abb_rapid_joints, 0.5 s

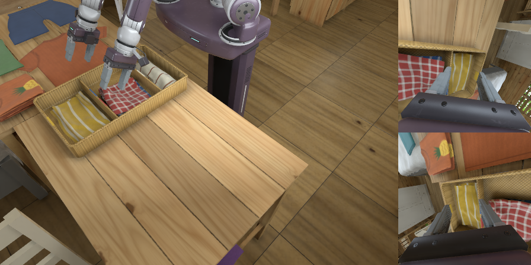R joints 3 -14 81 78 -54 4 -40, 481 -226 196, 52 -9 -85, -85 -2 -52, 65. L joints -34 12 50 92 -101 19 41, 472 -4 195, 58 0 -82, 82 0 58, 62. Torso joints 781. Base. Camera 736 705 831, -42 -44 -79, -72 69 -1
T_ROB_R: MoveAbsJ [3.1,-14.0,81.0,78.4,-54.4,4.4,-39.8], vmax, fine, tool0;
T_ROB_R: g_MoveTo 65.3;
T_ROB_L: MoveAbsJ [-34.3,11.8,50.0,91.6,-100.8,19.4,40.6], vmax, fine, tool0;
T_ROB_L: g_MoveTo 61.7;
Set_torso [780.9];
Set_base [0.0,0.0,0.0];

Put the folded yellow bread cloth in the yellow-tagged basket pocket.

T_ROB_R: MoveAbsJ [4.6,-16.6,62.4,99.1,-51.9,3.3,-43.4], vmax, fine, tool0;
T_ROB_R: g_MoveTo 89.4;
T_ROB_L: MoveAbsJ [-33.9,6.3,36.8,106.9,-88.4,18.3,27.4], vmax, fine, tool0;
T_ROB_L: g_MoveTo 89.0;
Set_base [0.0,0.1,0.0];
